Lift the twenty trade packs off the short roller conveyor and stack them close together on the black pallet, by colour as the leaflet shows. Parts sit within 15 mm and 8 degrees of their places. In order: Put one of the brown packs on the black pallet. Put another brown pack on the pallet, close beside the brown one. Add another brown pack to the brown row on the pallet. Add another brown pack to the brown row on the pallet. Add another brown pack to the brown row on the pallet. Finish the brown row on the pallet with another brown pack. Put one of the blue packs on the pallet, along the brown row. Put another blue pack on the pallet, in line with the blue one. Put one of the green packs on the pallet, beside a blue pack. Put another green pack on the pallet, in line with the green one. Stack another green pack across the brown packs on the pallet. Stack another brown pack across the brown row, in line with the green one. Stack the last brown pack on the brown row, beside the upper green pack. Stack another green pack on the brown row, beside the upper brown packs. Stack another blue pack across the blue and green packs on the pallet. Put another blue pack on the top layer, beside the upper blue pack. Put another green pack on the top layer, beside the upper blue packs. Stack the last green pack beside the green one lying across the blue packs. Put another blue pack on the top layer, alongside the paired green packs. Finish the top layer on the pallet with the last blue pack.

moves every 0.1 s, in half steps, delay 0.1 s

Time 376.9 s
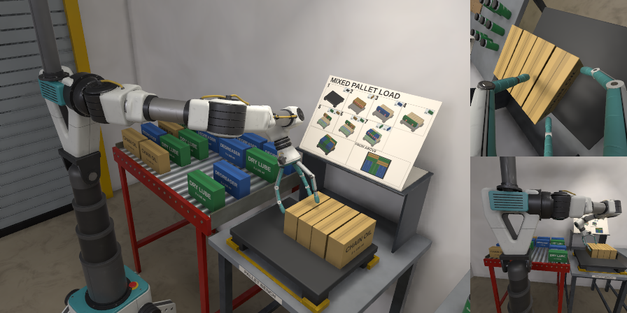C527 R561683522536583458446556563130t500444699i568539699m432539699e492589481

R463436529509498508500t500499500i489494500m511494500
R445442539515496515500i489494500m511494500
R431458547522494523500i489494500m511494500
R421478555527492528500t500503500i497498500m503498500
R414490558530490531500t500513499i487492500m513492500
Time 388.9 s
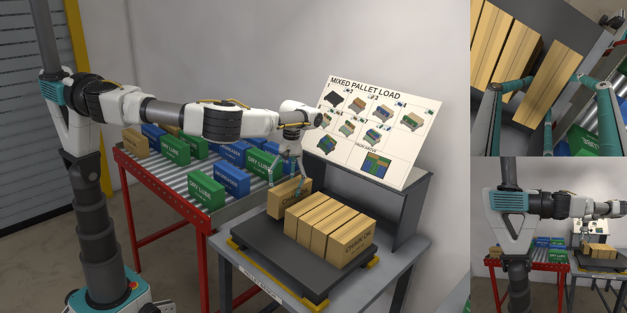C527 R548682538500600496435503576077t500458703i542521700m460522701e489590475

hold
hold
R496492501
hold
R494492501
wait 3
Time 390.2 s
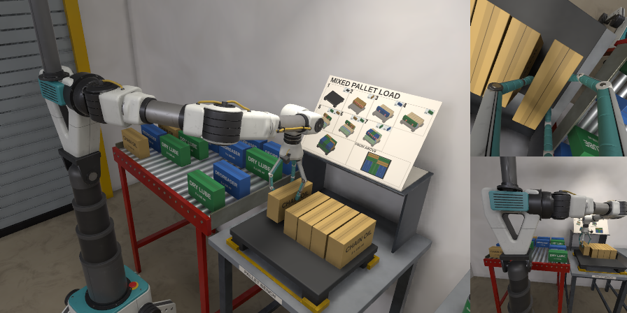C527 R548687538499600498436501577077t500458703i542521700m460522701e489591476

R496522499
R494512499
hold
R496496501
Re505496507
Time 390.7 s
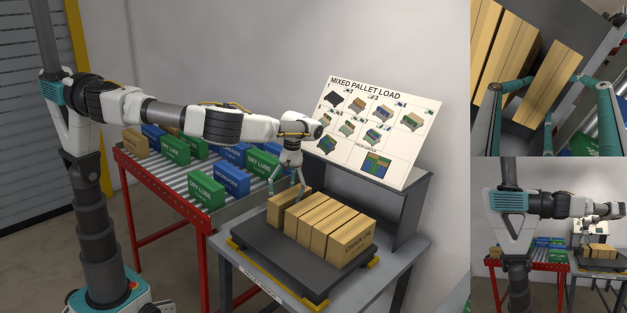C527 R548691538499600498436501577077t500458703i542521700m460522701e489592476

hold
hold
hold
hold
Rt500501500i512507500m488507500
Rt500501500i517510500m483510500
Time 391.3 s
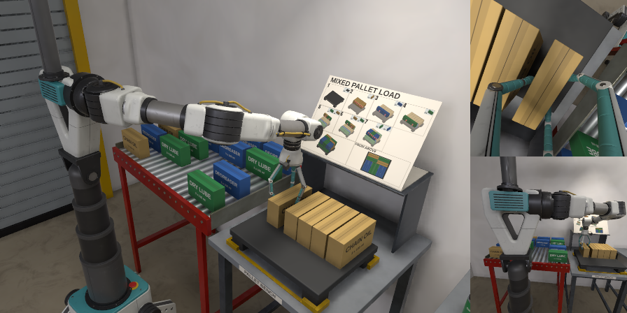C527 R548691538499600498436501577078t500458703i542522701m459522701e490591476

Rt500501500i517509499
R496498499t500500499i517510498m483510498
Rt500501500i511507499m488507499
Rt500501500i507504500m492505500
Ri504502501m496502501
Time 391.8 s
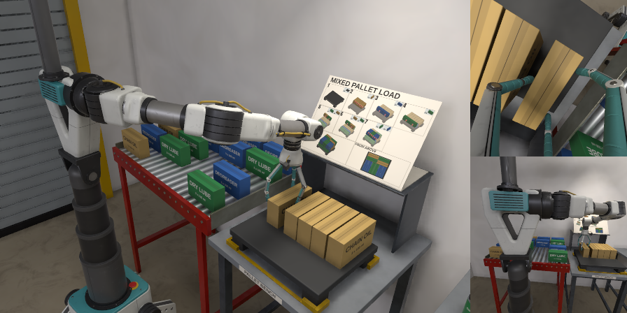C527 R548691538499600498436501577118t500457703i568536700m433537700e490591476

Rt500501500i504502501m496502501
Ri504502501m495502501
Ri505503500m495503500
Ri505503500m495503500
Ri505503500
hold
R496496501498500498500
R493490503493500492500
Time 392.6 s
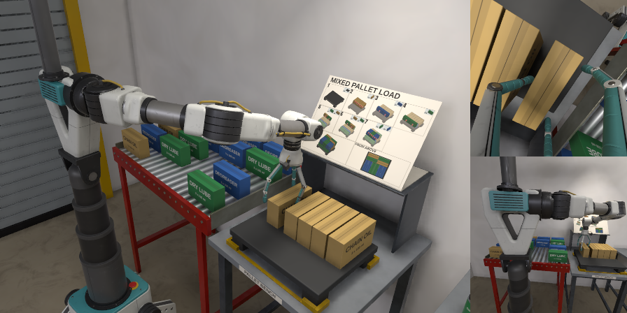C527 R548691538499600498436501577132t500457703i577541700m425542701e490591476

R493482505484498487500
R493478505476498479500
R492478507470498475500
R491484504469500473500
R491492504469500473500
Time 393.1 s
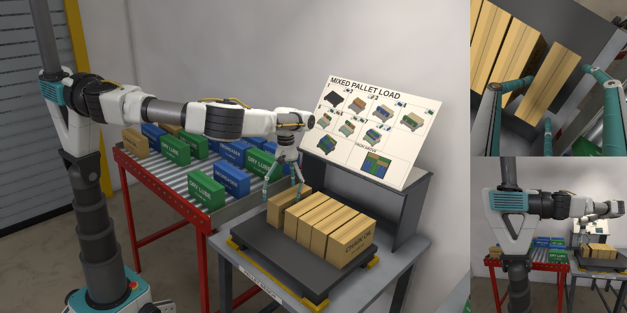C527 R548688537512598484437520575131t500457703i577541700m425542701e491589479

R493496505469498471500
R493498505469498471500
R495498503471498473500m500501500
R498500498474500476500i499501499m500501499e515496546
R507500487481500484500i499502499m500501499
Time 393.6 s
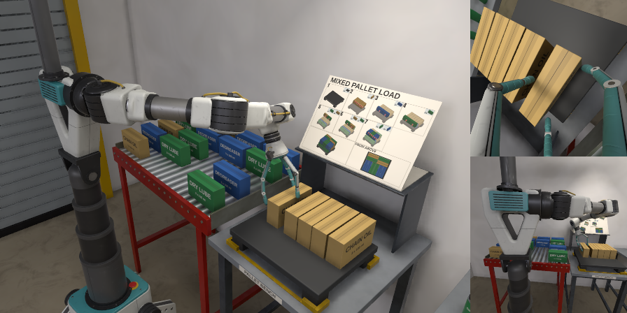C527 R548687537532587463443549566131t500458703i577541700m425542701e494588489

R515498479m500501499
R518496473
R518496473i499500500m499500500
R512498482i498499500
R504498493i498498501
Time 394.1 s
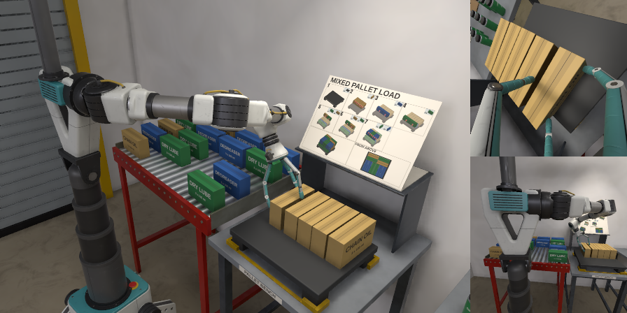C527 R552687532536583458446556563133t500458703i576544699m424544699e494588488

R493494505m500498500
R487492512i499497501
R487492512i500497501
Ri501500500m501500500
Ri501502499m500501500
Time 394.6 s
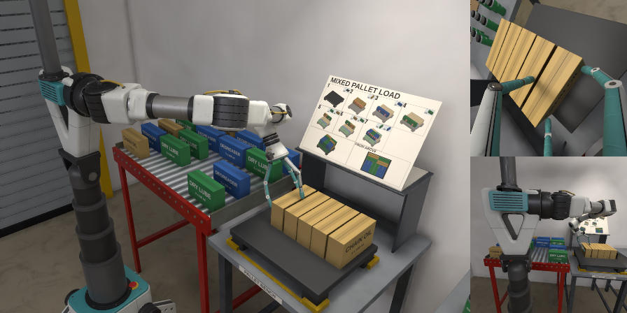C527 R552686533536583458446556563130t500458703i575541700m424542700e494588489

R496496501
Rm500501500
R496494501t500485497i498499500m503499500
R493480505i493496500m508496500
R487464512i489494500m510494500
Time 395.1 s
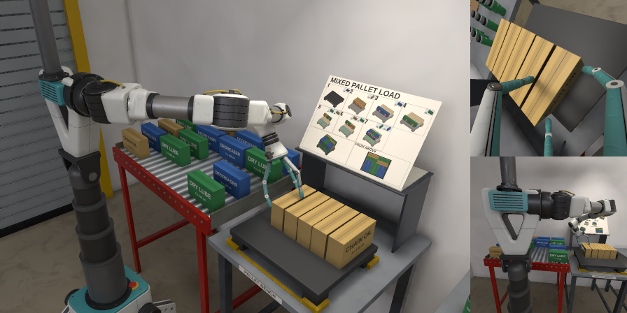C527 R551686533536583457446556563135t500450702i575543699m426543700e494588489

R477444520504500503500i490494500m510494500
R468436526509498508500i489494500m510494500
R458442534515498515500i489494500m510494500
R447458538522496521500i489494500m510494500
R440474545527494526500i499500500m501500500e488496469
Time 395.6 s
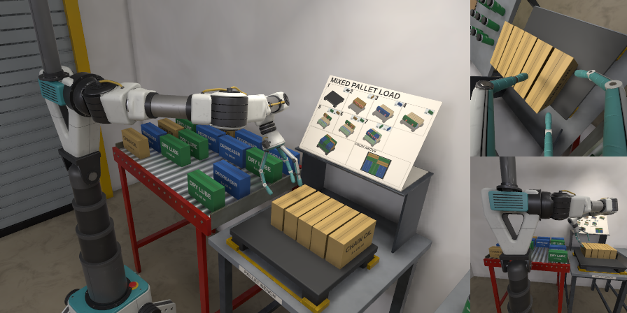C527 R545676539532587463442549565113t500443700i557533699m442533700e493585485

R435486546531494529500t500508499i491495500m509495500e487500465
R435492548535494530500t500500499i498499500m502499500e487502467
R433496547537494530500i496497500m504498500
R433496547537492530500t500495500m501499500
R433498545535492530500i499499500
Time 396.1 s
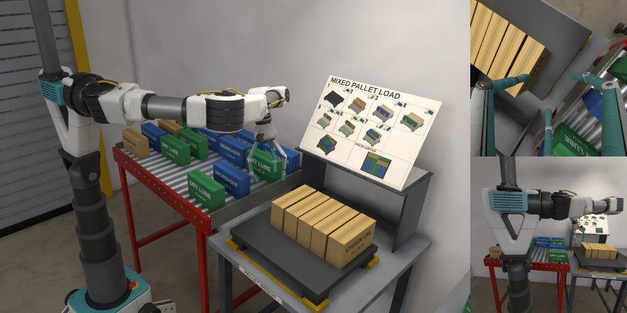C527 R530674551513598487432518571103t500444699i551529699m449530700e490586477

R430498549535490530500
R425498554533488527500i499500500
R415498562528484522500
R406500570521480515500
R396500578513476507500
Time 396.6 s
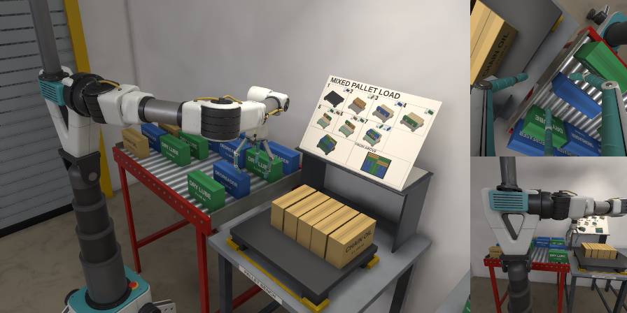C527 R513674564493599511425488564102t500443699i550529699m450528700e489588474

R391500581508472502500
R389498583505470497500e524492552
R389498583505470497500e524490562
R391498583505470497500e522488572
R391500583503470496500e524490581
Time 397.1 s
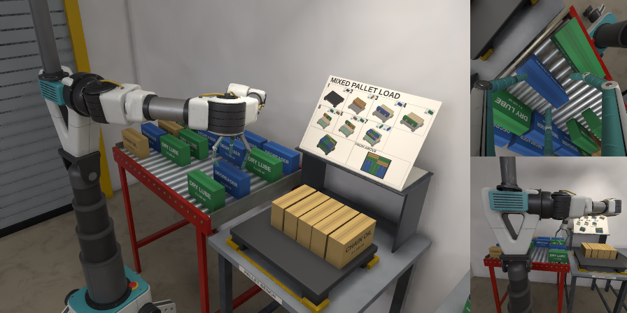C527 R490675583491599514413485546102t500443699i550529699m450528700e494587487

R391500583503470496500e522488588
R389498583503470496500
R389498583505470497500
R389500583505468495500
R391500583505468495500
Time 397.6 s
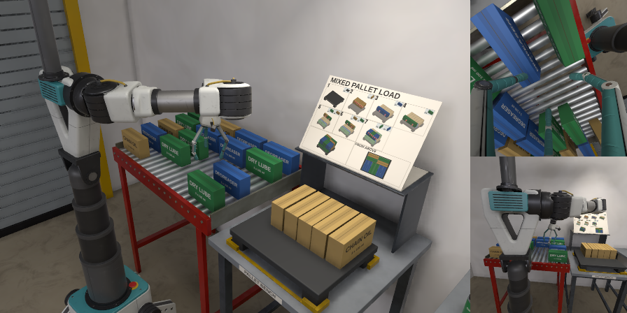C527 R466675601490599514404487525102t500443699i550529699m450528700e498584511

R391500583503468495500e497496620
R391500583503470496500e488492624
R389498583503470496500
R389498581505470497500
R391498583505470497500
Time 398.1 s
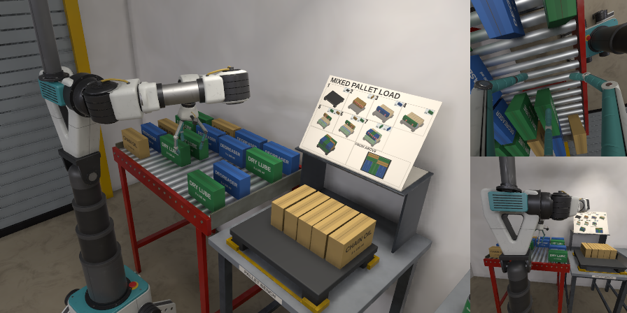C527 R442676619490599514400490501102t500443699i550529699m450528700e494583540

R391500583505470497500
R391500583505470495500
R389500583505470495500e445502615
R389498581505470495500e435500613
R389500581505470497500
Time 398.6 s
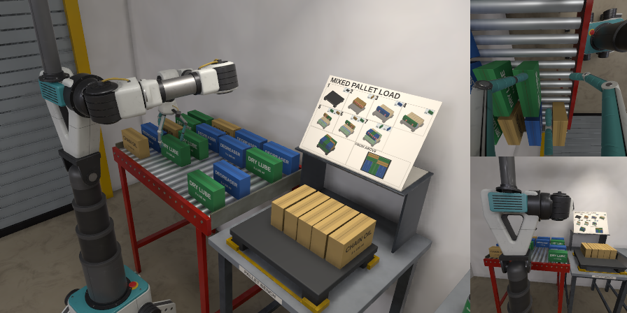C527 R419676638490599514403494478102t500443699i550529699m450528700e483583567

R391502581503470496500
R391500583505470497500
R391498583505470495500
R389498583505470495500
R391500581505470495500
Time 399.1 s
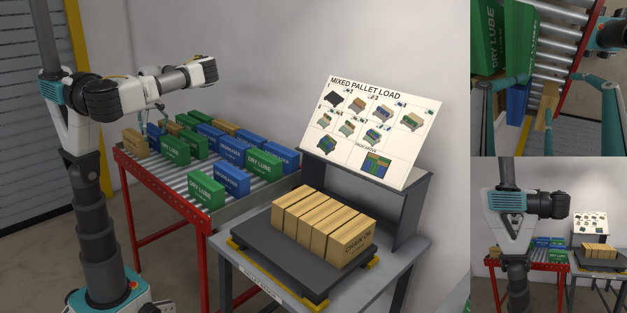C527 R395676656490599514410497456102t500443699i550529699m450528700e464586589

R393500580505470495500
R398500577505472497500
R415500564505476497500
R435500548505482497500
R462498527
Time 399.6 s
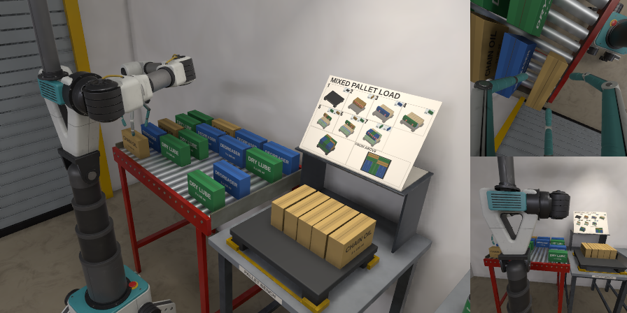C527 R374677673490599514422501438102t500443699i550529699m450528700e443589603

R481498510
R493498503502498500500
R498498500
hold
hold
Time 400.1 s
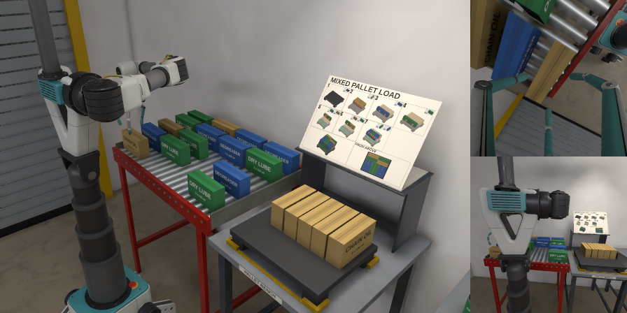C527 R370677676490598515424502435102t500443699i550529699m450528700e441590604

hold
hold
R500500498
R501500496
R501500496
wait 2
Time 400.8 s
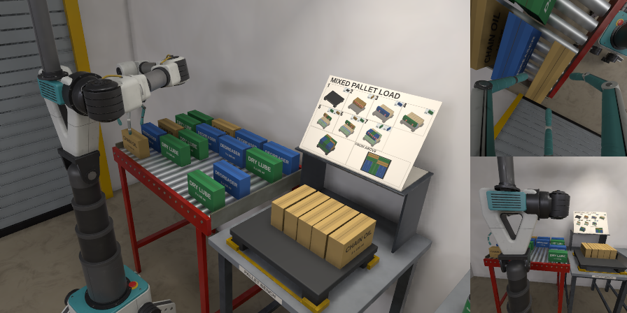C527 R371677675490598515424502435102t500443699i550529699m450528700e441590603

hold
R498522498498500500500
R499546496
R499570496
R500576500
R502568502
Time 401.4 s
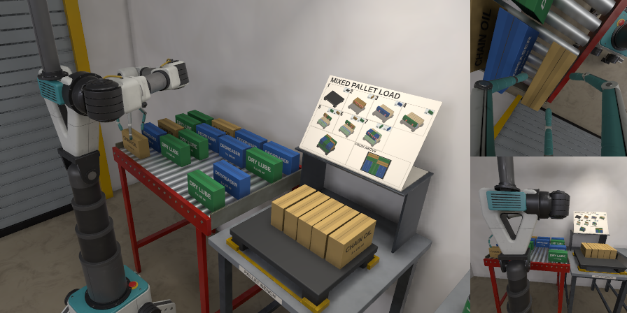C527 R371687675490599514424501435102t500443699i550529699m450528700e440596604

R502552502
R502530502
hold
hold
hold
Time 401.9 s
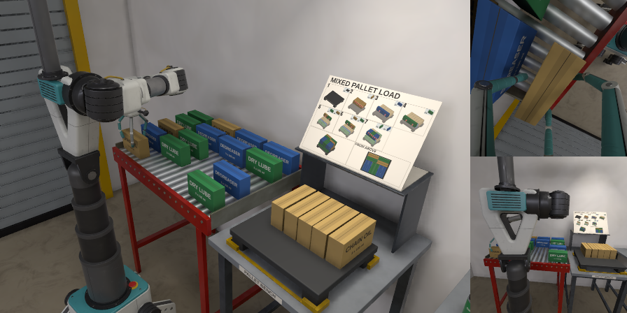C527 R372694675490599514424501435102t500443699i550529699m450528700e439600604

Rt500515500i491495500m509495500
Rt500514501
Rt500510502m508496500
Rt500508502
Rt500510501i499499500
Rt500512501
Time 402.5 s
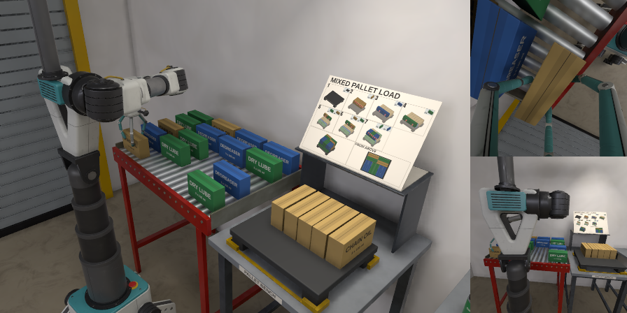C527 R372694675490599514424502435079t500458702i541524700m459524700e439600604

Rt500513500
Rt500514499i499496500m501496500
Ri498494500m501494500
Ri497491499m502490499
Ri497488499m502488499
Ri496486499m503485499
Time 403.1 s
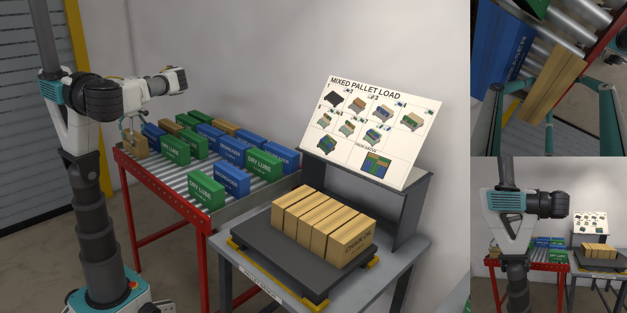C527 R372694675490599514424502435077t500462703i541525699m459525700e439600604

hold
R500494500
R500470500
R500442500500502500500
R498414500
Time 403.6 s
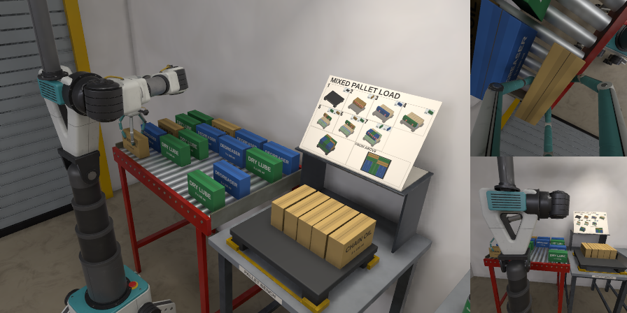C527 R372690675490599514424501435077t500459703i541523700m459522700e440598604

R496404497
R496428497
R498460498
hold
hold
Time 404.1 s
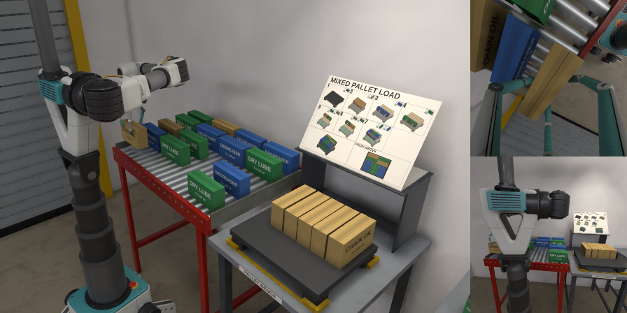C527 R372678675490599514423501436076t500459703i540522700m460522700e441591603

hold
R509482486500504500500
R523468470498508500500
R543448450498514500500e555454471
R557436434498518500500
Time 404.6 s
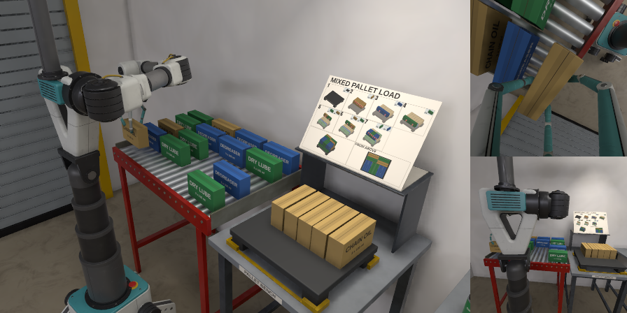C527 R375674671491599514421501439076t500459703i540522700m460522700e446587601

R567426424498520500500
R572424419496522499500
R577428416496524499500
R580438413496526499500
R584454411496526499500
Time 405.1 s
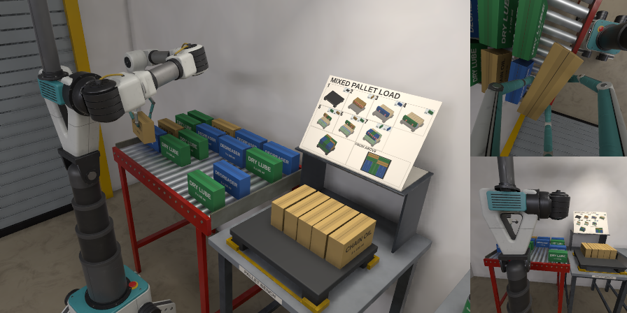C527 R392659654493599514411501454076t500459703i540522700m460522700e464575587

R589470408496526499500
R593484407496528499500
R595492408496530497500
R595494408496530497500
R595496410496528497500
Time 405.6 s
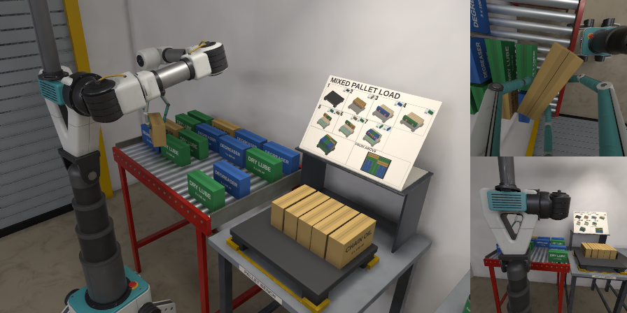C527 R413656634497599514403501474076t500459703i540522700m460522700e481571566

R597496410496528499500e557494385
R598496412496528499500
R598494412496530499500
R598496412496530497500
R600496415498530498500
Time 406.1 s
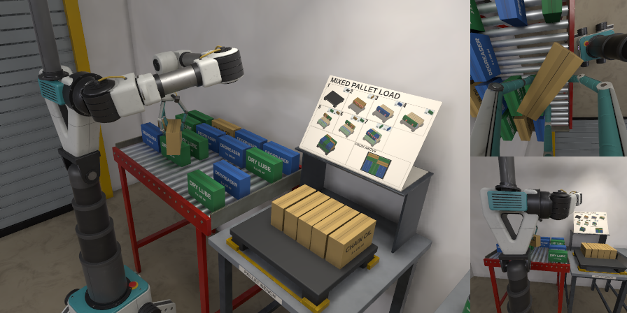C527 R436656614500599512400500496076t500459703i540522700m460522700e493571539

R601496417498530498500e522510366
R603496417498530498500e515512362
R603496417498528498500e506518362
R605496420498528498500e500524363
R604496422498530498500e493526370
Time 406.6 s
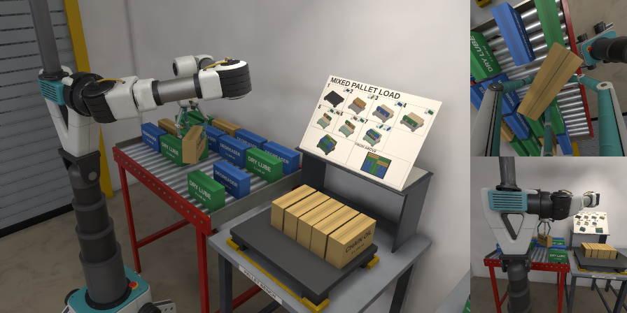C527 R460656596503599512402501518076t500459703i540522700m460522700e496574509

R606496422498530498500e483522376
R606496424499530496500e479524385
R608496425501528496500e474530392
R609496427501530496500e471528396
R609498427500530498500e469526406
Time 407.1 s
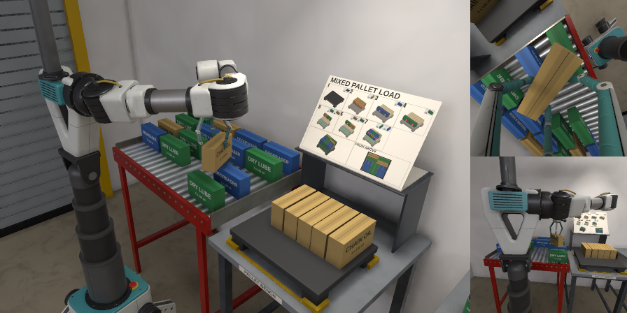C527 R485656579507599511408502540076t500459703i540522700m460522700e492580484

R611498429500530498500
R610496431501528496500
R610500431501528496500
R608510435501528496500
R603524438501528496500
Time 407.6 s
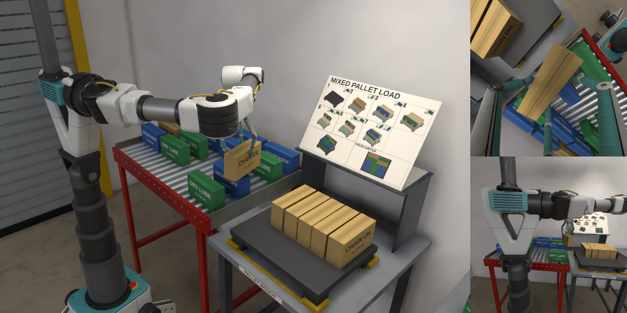C527 R510657564510599510419502559076t500459703i540522700m460522700e486585470

R595546444501526496500
R588564451501522496500
R579578455501520496500
R572580460503518496500
R558570465503516496500
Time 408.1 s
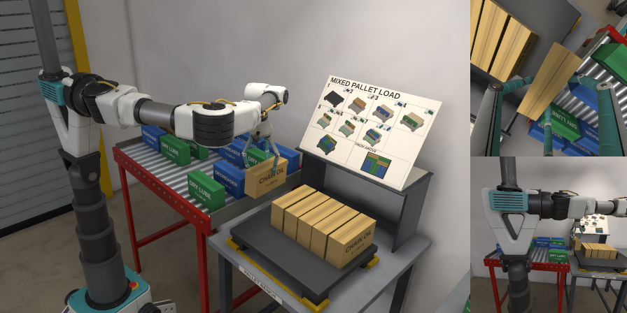C527 R530672553513599509430503572076t500459703i540522700m460522700e484589466

R544552475500512498500
R524528485
R509510496
hold
R496494499500500498500
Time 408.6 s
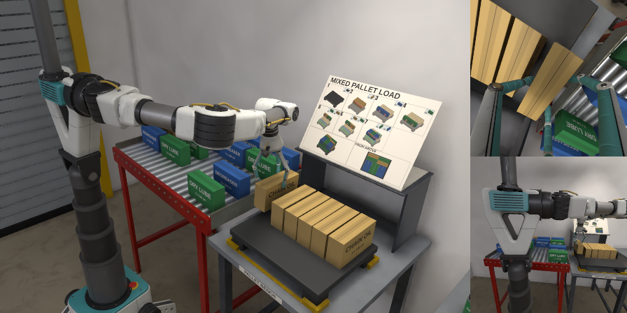C527 R537680550514599508434503575076t500459703i540522700m460522700e485590467

hold
R496496499502500498500
R498506500506502499500
R498518498510502500500
R499530496508502500500
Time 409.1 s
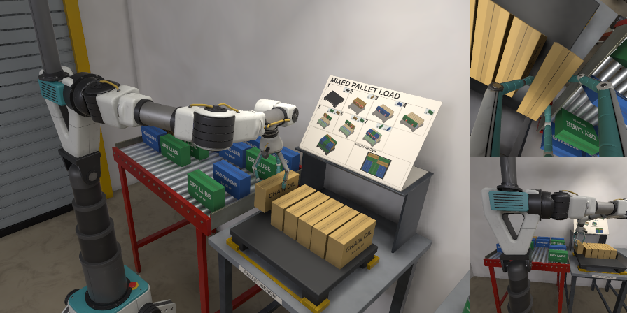C527 R537682550514598511435501576076t500459703i540522700m460522700e484590465

R498534498
R498530500
R496522501
hold
hold
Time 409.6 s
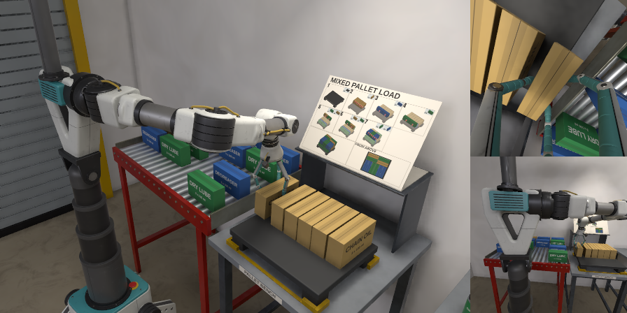C527 R537688550514598513435499576076t500459703i540522700m460522700e484591466

R496496499
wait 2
Rt500499500i517510500m483510500
Rt500499500
Rt500499500i517509499m483509499
R496498499t500499500i517510498m483510498
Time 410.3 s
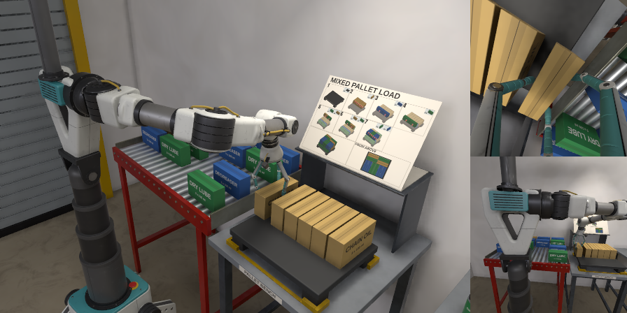C527 R537688550514598513435499576098t500458703i554531700m445530700e484591465

Rt500501500i511507499m489507499
Ri507505500m493505500
Ri504503501m496503501
Rm497503501
R498498502i504502501m496503501
Ri505503500m495504500
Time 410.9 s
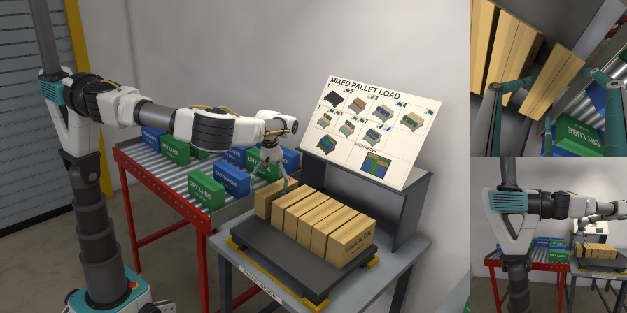C527 R537688549514598513435499576123t500459703i570540700m429540700e484591466

Ri505503500m495503500
Ri504503500
R496496499
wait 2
R496496501
R494494501
hold
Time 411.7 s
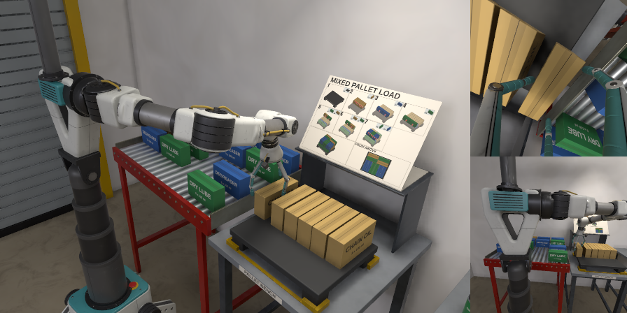C527 R537688550514598513435499576131t500459703i576544700m424543700e484591466

hold
hold
R495492503491502494500
R494488507480504490500
R494484511469504483500
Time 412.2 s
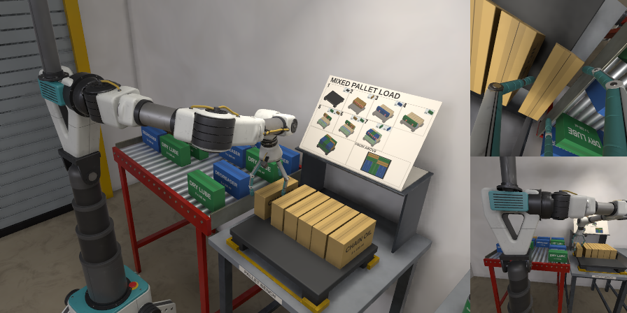C527 R537688550517598509436504577131t500459703i576544700m424543700e485591467

R496486509463506480500
R496490509462506478500
R496494507460506477500
R496500507460506477500
R496502507460506477500
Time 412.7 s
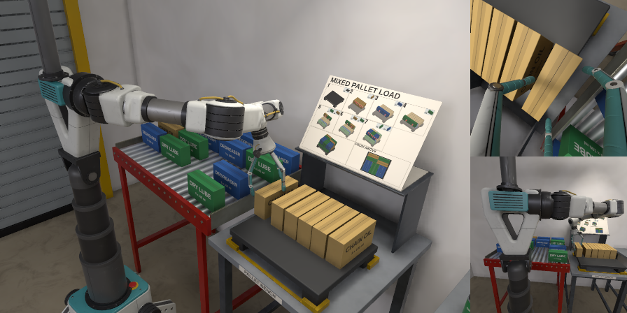C527 R538686550532593480442535573131t500459703i576544700m424543700e492589483

R499502504463506480500
R505500497471504484500
R514500482480504490500
R520500472
R523498466i500499500
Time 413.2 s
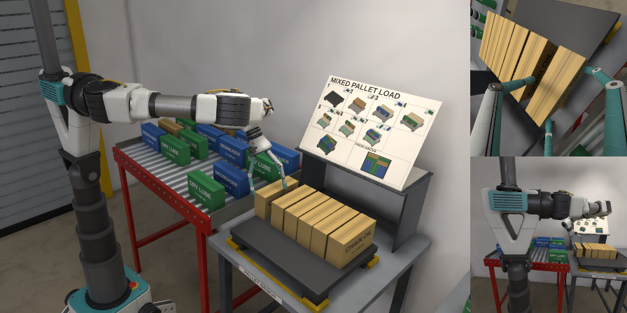C527 R540686547540583462449555566132t500459703i576545700m424544700e496589495

R521498470i500497500
R512498480
Ri500496500m501498500
R493494505
R487492514
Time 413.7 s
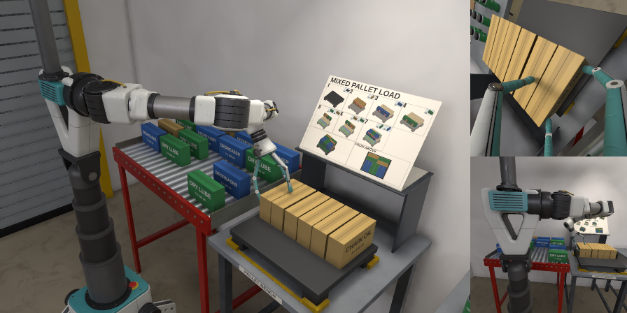C527 R543686543540583461449555566130t500459703i576542699m425543699e495589492

R487492514
Ri500503500m499501500
hold
Re502470511
hold
R496494501t500484496i497498500m503499500
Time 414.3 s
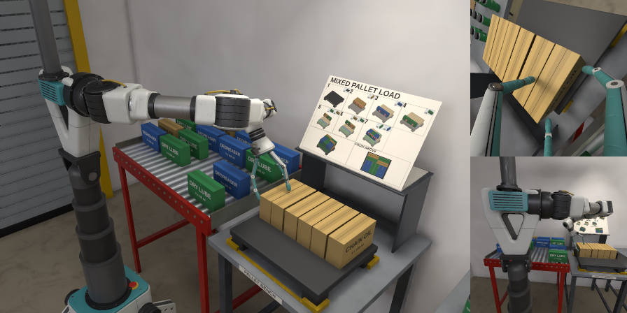C527 R542686545540583461449556566131t500459703i576544699m424543699e495589493

R493480505i492496500m508496500
R487462512502498500500i489494500m511494500
R479444524503498505500i489494500m510494500
R470436537506496509500t500499500i489494500m510494500
R462444553511492517500i489494500m511494500
